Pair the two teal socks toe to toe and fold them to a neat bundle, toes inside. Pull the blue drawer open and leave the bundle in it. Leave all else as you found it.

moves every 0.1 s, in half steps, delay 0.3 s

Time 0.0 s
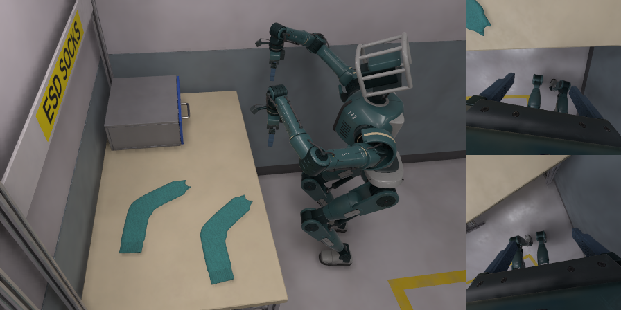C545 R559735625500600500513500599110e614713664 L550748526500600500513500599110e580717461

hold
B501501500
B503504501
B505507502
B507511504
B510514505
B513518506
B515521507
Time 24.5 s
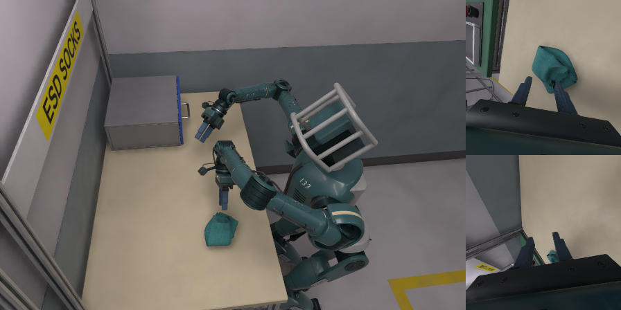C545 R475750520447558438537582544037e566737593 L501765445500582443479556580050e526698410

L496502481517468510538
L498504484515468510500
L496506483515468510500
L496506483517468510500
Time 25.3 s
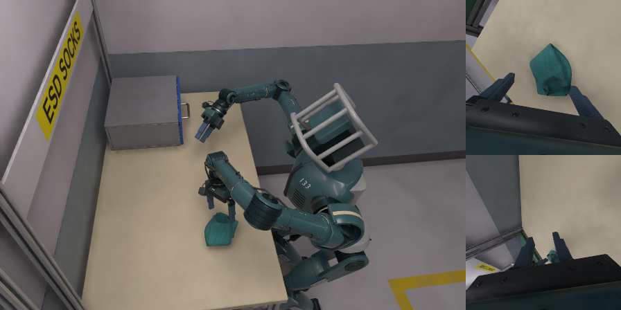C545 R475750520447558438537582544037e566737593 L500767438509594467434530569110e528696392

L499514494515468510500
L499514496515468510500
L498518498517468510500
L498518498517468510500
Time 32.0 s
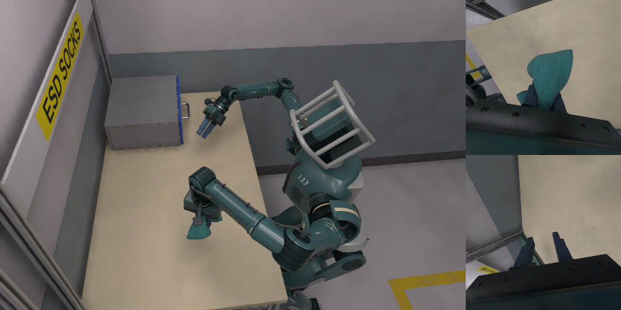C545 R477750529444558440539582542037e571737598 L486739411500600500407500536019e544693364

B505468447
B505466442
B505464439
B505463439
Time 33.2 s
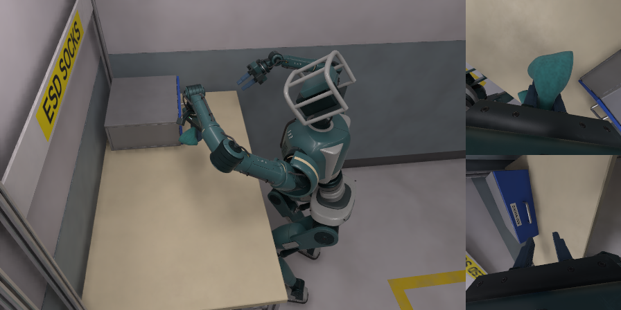C545 R522750623423558474555582518037e638737639 L474739515500600500435500576019e503693445

B503483471
B502488479
B501492487
B501496494
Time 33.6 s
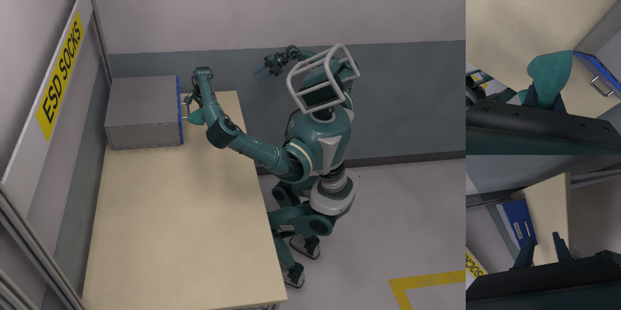C545 R543750643420557484556582511037e659737643 L480739543500600500446500584019e499693470

hold
hold
hold
hold
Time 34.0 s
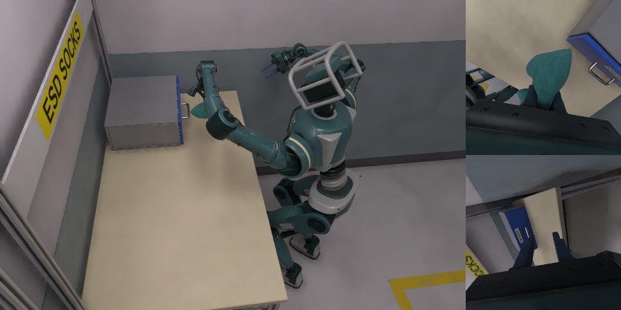C545 R550750649419557488557582508037e667737644 L483739552500600500449500586019e499693478

hold
hold
hold
hold
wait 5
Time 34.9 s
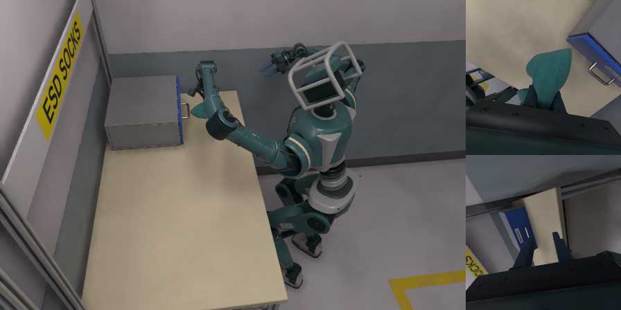C545 R550750649419558488557582508037e666737644 L483739552500600500449500586019e499693478

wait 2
R481502486
R461504473
R442506464
R431506457
R422508451
R416512445
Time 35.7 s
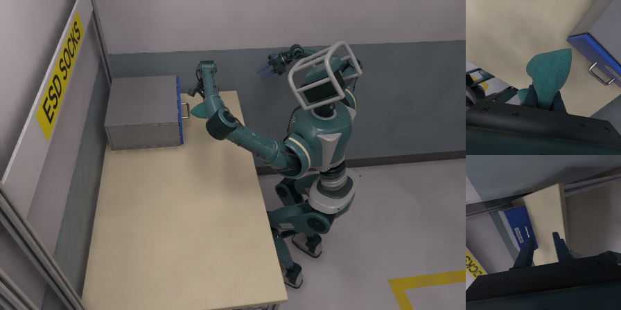C545 R544751645419558488557582508037e663737646 L483739552500600500449500586019e499693478

R417512447e413488517
R416512445e410486512
R417510447e408492506
R417512447
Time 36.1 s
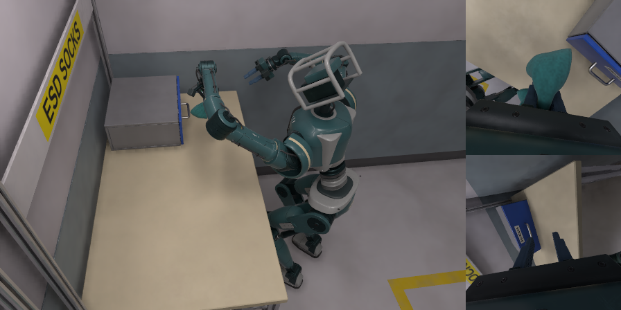C545 R527753634419558488557582508037e647736652 L483739552500600500449500586019e499693478

R414512447
R413510445501502502500
R413510445
R411510446
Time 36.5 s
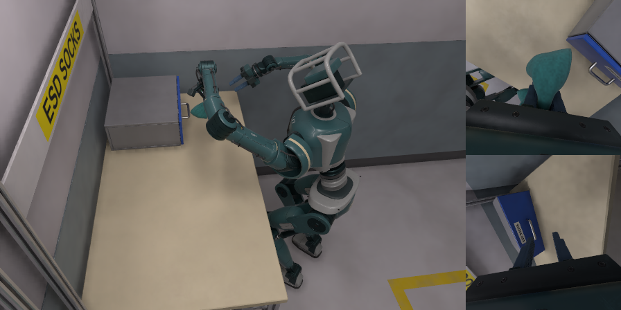C545 R508756623419558488557582508037e626734653 L483739552500600500449500586019e499693478

R412512448
R410518447
R408528455
R411538468
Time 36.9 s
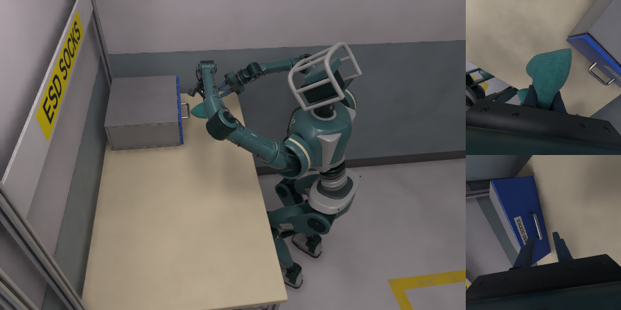C545 R489758611419557489557582508037e604734649 L483739552500600500449500586019e499693478

R414544478
R421546485
R431544490
R443540494
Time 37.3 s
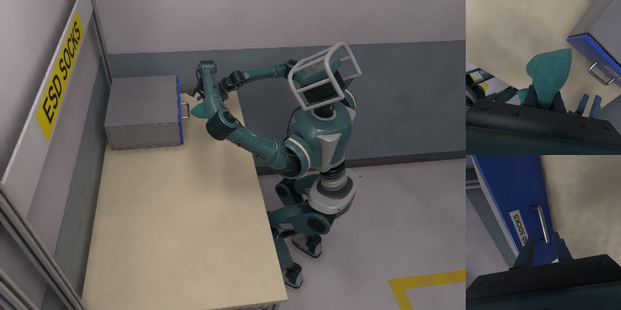C545 R469765602419558489557582508037e584737639 L483739552500600500449500586019e499693478

R457532497
R469524501
R485512503
hold
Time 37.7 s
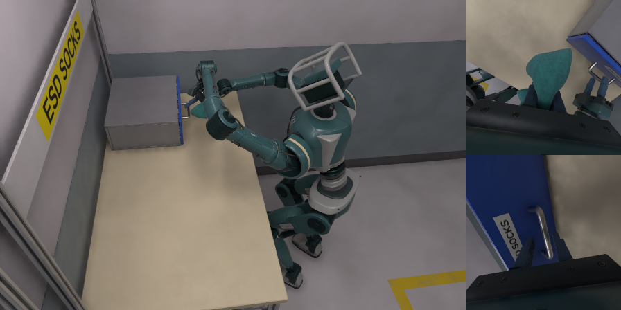C545 R455774599419557489557582508037e572742628 L483739552500600500449500586019e499693478

hold
R498500501500500500463
hold
R500500500
hold
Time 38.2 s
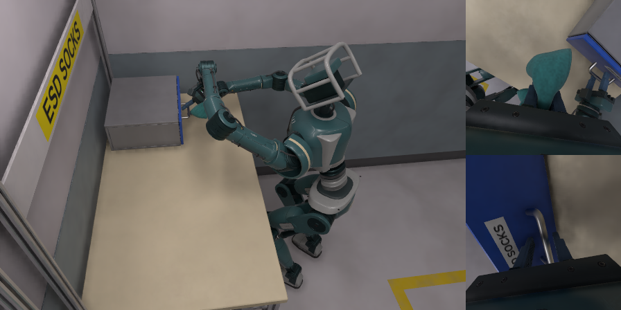C545 R452776599419557489557582508037e569744624 L483739552500600500449500586019e499693478

hold
hold
hold
hold
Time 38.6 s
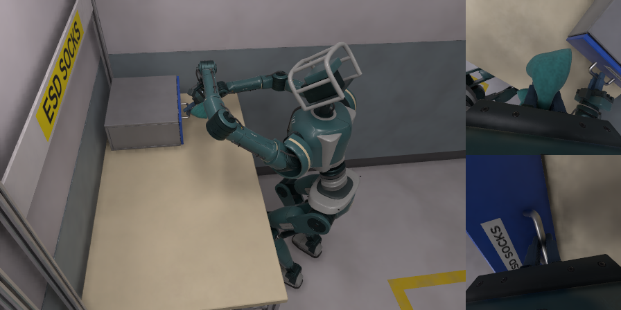C545 R452777599419558489557582508012e569745624 L483739552500600500449500586019e499693478

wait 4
R500492500
R514492503
R532492505
R550492507
R563492508
R577492511
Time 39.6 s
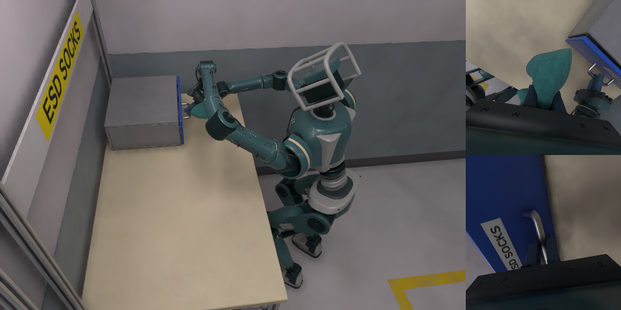C545 R454777599419558489557582508012e570744625 L483739552500600500449500586019e499693478

R590492512
R595492514
R598492514
R598492514
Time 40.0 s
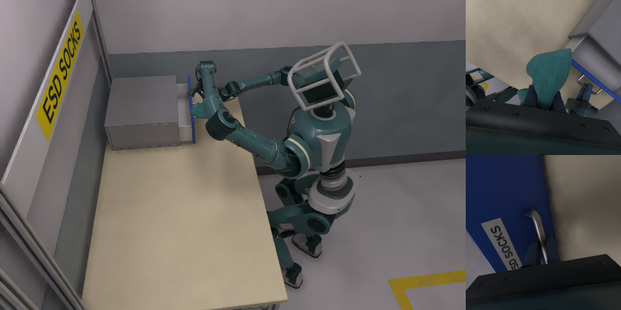C545 R468777601419557489557582508012e580744636 L483739552500600500449500586019e499693478

R596492515
R594492515
R585492513
R573492512
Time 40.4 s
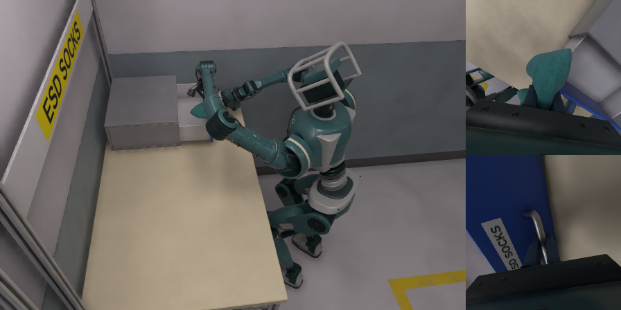C545 R489777604419557489557582508012e597745646 L483739552500600500449500586019e499693478

R559492509
R546492508
R530492506
R517492503
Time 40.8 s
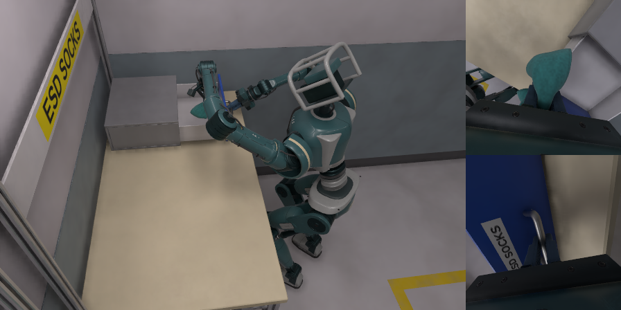C545 R507777607419557489557582508012e614746652 L483739552500600500449500586019e499693478

hold
hold
hold
hold
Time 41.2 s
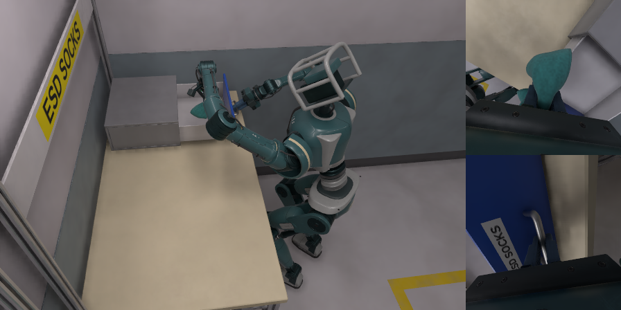C545 R512777607419558489557582508012e621746653 L483739552500600500449500586019e499693478

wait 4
L493498519500508500500
L486496540500514500500
L479498559500518500500
L475498572500522500500e499502578
L470498582501526502500e503506592
L468500589501528502500e508518603
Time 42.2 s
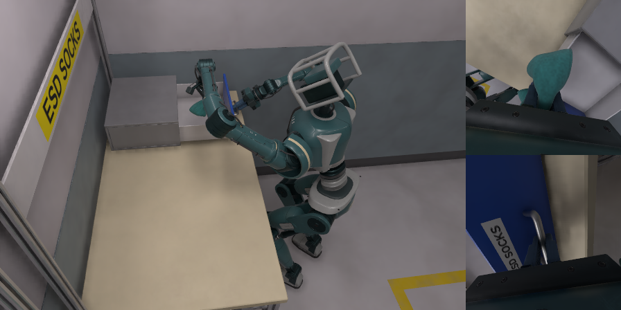C545 R512777607419558489557582508012e621746653 L482739556500600500454500589019e498694483

L467518587501530502504e511532603
L469538580501530502500e510542594
L478562560501522502500e501546567
L484582542501512502500e494544538
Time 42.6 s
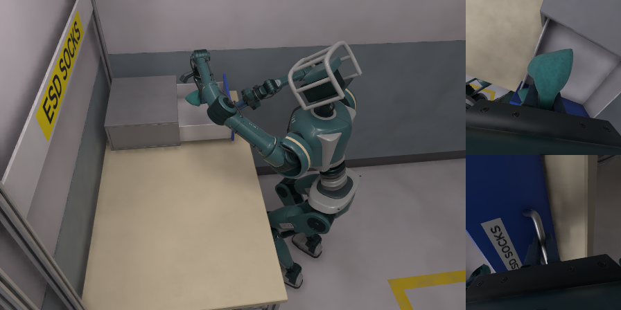C545 R512777607419558489557582508012e621745653 L475739573500600500470501595019e499696503

L492594520e483538511
L497596507500502500500e481534493
L503592501
L504586502
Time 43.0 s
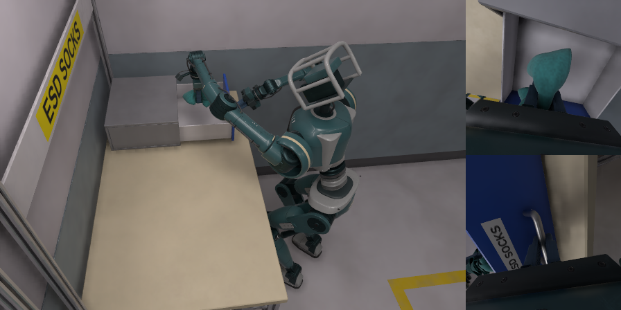C545 R512777607419558489557582508012e621745653 L470751587500600500486500599018e500705518

L503574501
L503560501
L503548501
L500536500
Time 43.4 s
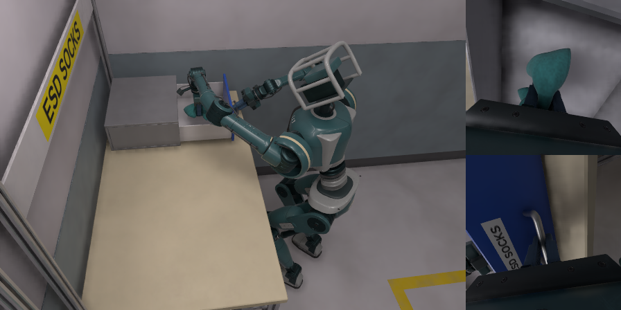C545 R512777607419558489557582508012e621745653 L470772588500600499486501599018e496713518

L499518498e500502500
L502506499
hold
hold
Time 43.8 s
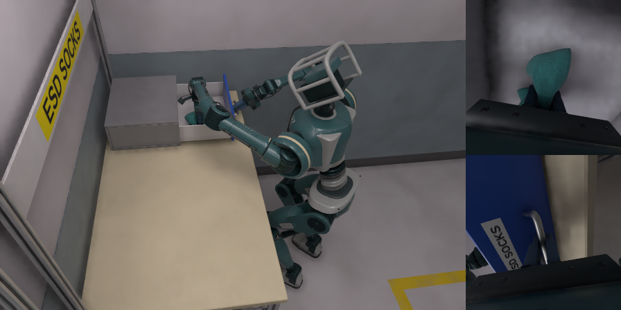C545 R512777607419558489557582508012e621745653 L470783589500600500486500599018e494718518

L500498500
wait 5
R500500500500500500500
hold
hold
hold
R502500499500500500528 L500500500500502500518
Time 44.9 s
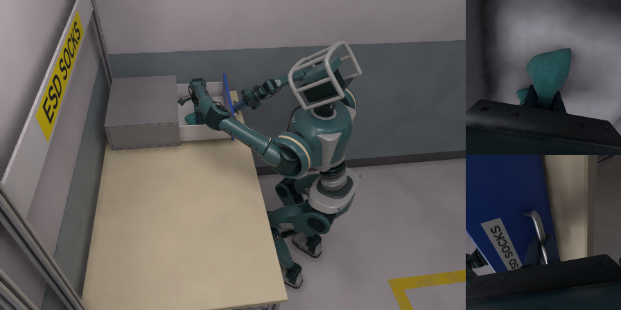C545 R512777607419558489557582508012e621745653 L470784589500600500486500599018e494718518

L501500497500500500500
L501502497500500500528
hold
R500502500 L500502500500500500526
hold
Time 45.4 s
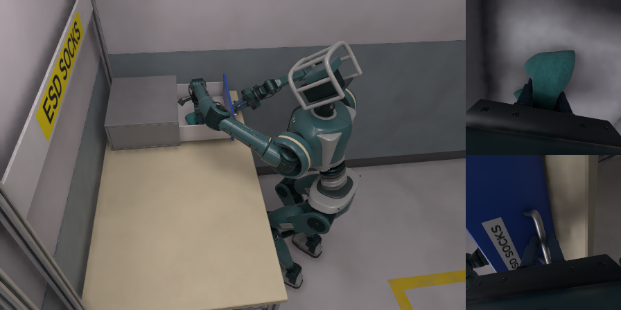C545 R512777607419558489557582508025e621745653 L470784588500600500486500599038e494718518

L500498500500500500524
hold
R503498501 L500500500500500500519
R511488502 L500500500
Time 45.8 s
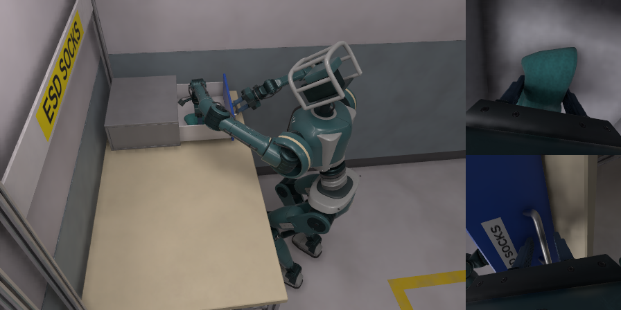C545 R512777607419558489557582508040e621745653 L470784588500600500486500599073e494718518

R523476506 L500496500
R535470506498500501500 L502480499
R542468506 L503462498
R547466505 L504446495
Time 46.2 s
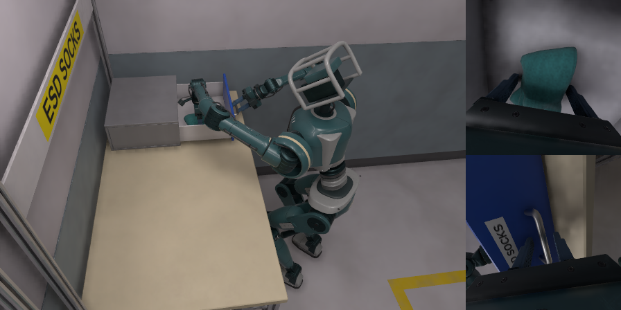C545 R514775608419558489557582508040e622745653 L470784588500600500486500599096e494718518

R544468505 L503434493
R538472506 L504420492e512460489
R529478505 L509410492e516456492
R516488502 L516408487500500500500e516456487
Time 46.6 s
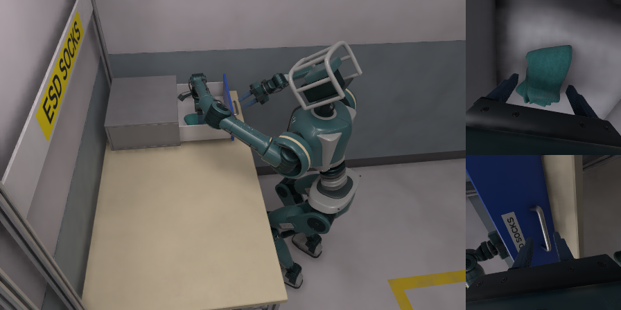C545 R523768609419557489557582508040e631741653 L471775587500600500486500599096e495715517

L520410480e513456477
L530418466e509454463
L541430456
R502500499 L544444451
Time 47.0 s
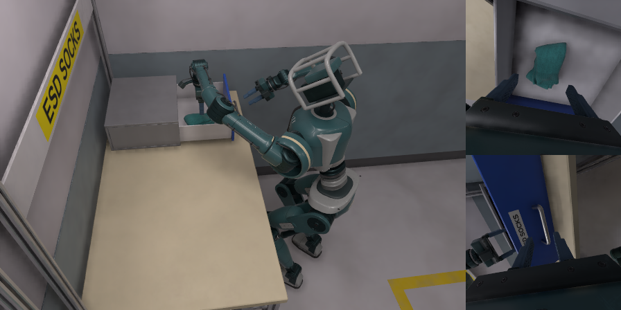C545 R528765610419557489557582508040e638739653 L473756585500600500486500599096e497706514

L544456451
L536466457
L527474468
R498500501 L517484482
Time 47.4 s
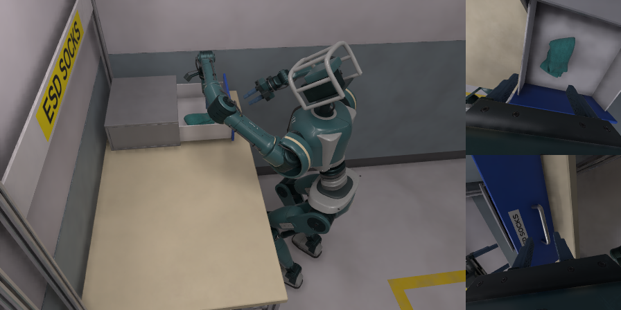C545 R529765609419557488557582508040e638739653 L482741575499600500486500599096e499697504

L506494494
hold
hold
hold
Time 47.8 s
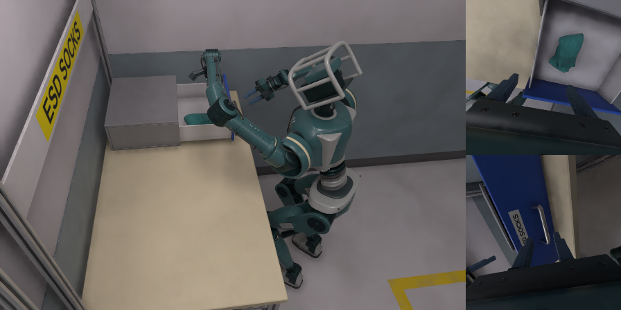C545 R529765609419557488557582508040e638739653 L487736569499600500486500599096e499693496

hold
hold
hold
hold
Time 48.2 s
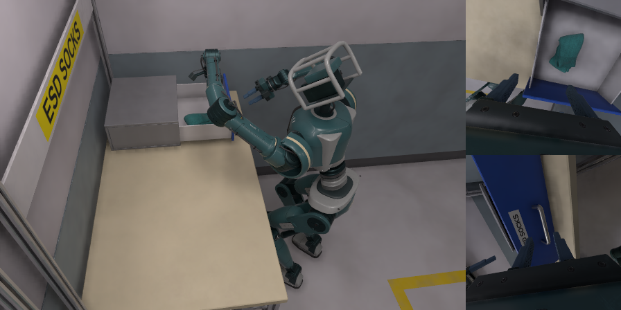C545 R528765610419557488557582508040e638739653 L487737570500600500486500599096e499693496

hold
hold
hold
hold
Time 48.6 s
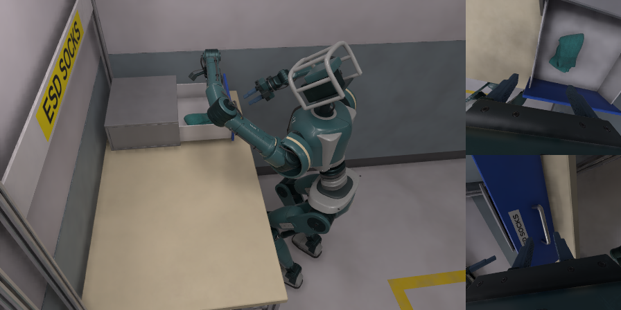C545 R528765609419557488557582508040e638739653 L487737570500600500486500599096e499693496

done
